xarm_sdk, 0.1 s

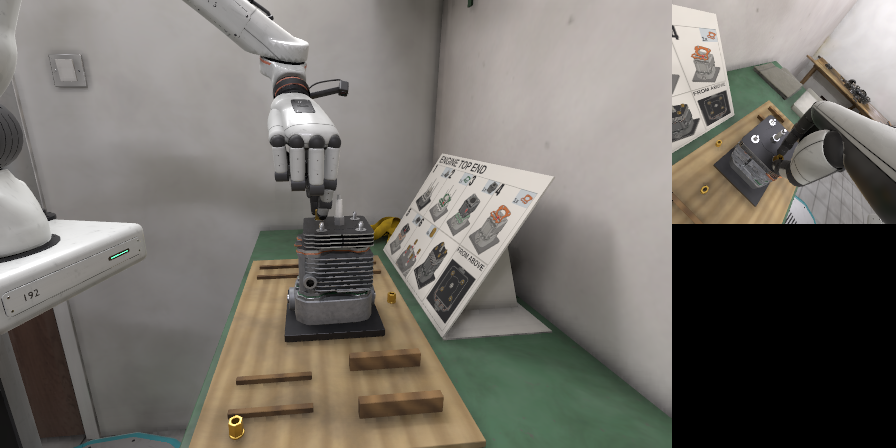R 547 169 1006, 1 0 -100, 49 -87 0, 0, tips 21 51 177, 23 81 178, 9 62 102, -14 57 91, -30 56 82. Base. Camera 686 -410 1144, -18 94 -28, 98 18 -1
arm.set_servo_cartesian([547.5, 169.0, 1005.6, 179.9, -0.5, 29.2])
arm.set_gripper_position(0)
arm.move_thumb(21.4, 50.9, 176.8)
arm.move_index(23.0, 81.1, 177.7)
arm.move_middle(9.1, 61.8, 102.4)
arm.move_ring(-14.0, 57.2, 91.1)
arm.move_little(-30.1, 56.0, 82.4)
base.move(0.0, 0.0, 0.0)

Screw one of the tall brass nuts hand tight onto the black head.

arm.set_servo_cartesian([548.4, 168.9, 1004.8, 180.0, -0.4, 6.7])
arm.move_thumb(21.4, 50.9, 176.1)
arm.move_index(22.4, 81.7, 178.2)
arm.move_middle(9.0, 62.1, 105.8)
arm.move_ring(-14.0, 57.2, 94.1)
arm.move_little(-30.3, 55.5, 85.1)
